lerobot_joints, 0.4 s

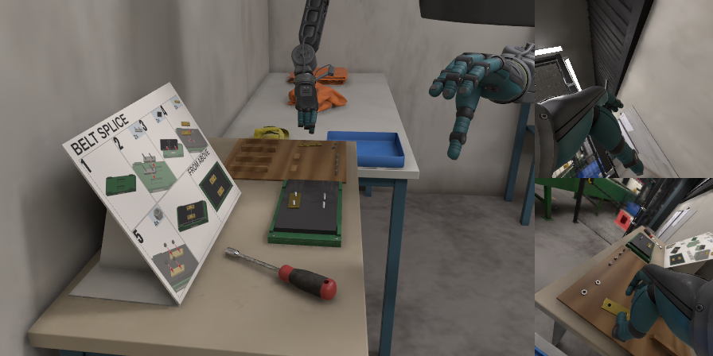R joints 64 104 -125 121 -45 13 82, 205 -387 38, -1 1 -100, 58 81 0, 22, tips 17 21 106, 17 72 107, 7 44 74, -10 40 66. L joints -9 46 -14 130 -43 -53 78, 539 325 299, 79 22 -57, -55 -15 -82, 96, tips 15 12 123, 21 -106 124, 4 -106 125, -13 -107 122. Torso joints 549. Base. Camera 1045 698 479, -49 -78 -39, -84 54 -2
{"right_j1.pos": 63.5, "right_j2.pos": 104.3, "right_j3.pos": -125.2, "right_j4.pos": 121.1, "right_j5.pos": -44.8, "right_j6.pos": 13.5, "right_j7.pos": 81.9, "right_grip.pos": 22, "right_thumb_x.pos": 16.9, "right_thumb_y.pos": 21.2, "right_thumb_z.pos": 106.4, "right_index_x.pos": 16.7, "right_index_y.pos": 72.0, "right_index_z.pos": 107.5, "right_middle_x.pos": 6.6, "right_middle_y.pos": 43.7, "right_middle_z.pos": 73.9, "right_ring_x.pos": -10.1, "right_ring_y.pos": 40.0, "right_ring_z.pos": 65.9, "left_j1.pos": -9.2, "left_j2.pos": 45.8, "left_j3.pos": -14.5, "left_j4.pos": 129.9, "left_j5.pos": -43.5, "left_j6.pos": -52.8, "left_j7.pos": 77.9, "left_grip.pos": 100, "left_thumb_x.pos": 15.0, "left_thumb_y.pos": 12.0, "left_thumb_z.pos": 123.1, "left_index_x.pos": 21.1, "left_index_y.pos": -105.7, "left_index_z.pos": 124.2, "left_middle_x.pos": 4.0, "left_middle_y.pos": -106.2, "left_middle_z.pos": 125.3, "left_ring_x.pos": -12.5, "left_ring_y.pos": -106.9, "left_ring_z.pos": 121.6, "t1.pos": 548.9, "forward.pos": 0.0, "left.pos": 0.0, "turn_left.pos": 0.0}

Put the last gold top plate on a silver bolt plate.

{"right_j1.pos": 66.1, "right_j2.pos": 99.1, "right_j3.pos": -129.7, "right_j4.pos": 117.1, "right_j5.pos": -36.8, "right_j6.pos": 12.7, "right_j7.pos": 71.9, "right_grip.pos": 22, "right_thumb_x.pos": 16.5, "right_thumb_y.pos": 21.1, "right_thumb_z.pos": 106.2, "right_index_x.pos": 16.9, "right_index_y.pos": 72.5, "right_index_z.pos": 107.9, "right_middle_x.pos": 6.6, "right_middle_y.pos": 43.4, "right_middle_z.pos": 73.2, "right_ring_x.pos": -10.0, "right_ring_y.pos": 40.0, "right_ring_z.pos": 65.3, "left_j1.pos": -9.4, "left_j2.pos": 45.6, "left_j3.pos": -14.6, "left_j4.pos": 129.5, "left_j5.pos": -44.0, "left_j6.pos": -52.6, "left_j7.pos": 78.3, "left_grip.pos": 100, "left_thumb_x.pos": 15.0, "left_thumb_y.pos": 11.9, "left_thumb_z.pos": 123.1, "left_index_x.pos": 21.1, "left_index_y.pos": -105.6, "left_index_z.pos": 124.2, "left_middle_x.pos": 4.0, "left_middle_y.pos": -106.2, "left_middle_z.pos": 125.3, "left_ring_x.pos": -12.6, "left_ring_y.pos": -106.9, "left_ring_z.pos": 121.5, "t1.pos": 551.9, "forward.pos": -0.1, "left.pos": -0.2, "turn_left.pos": 0.0}
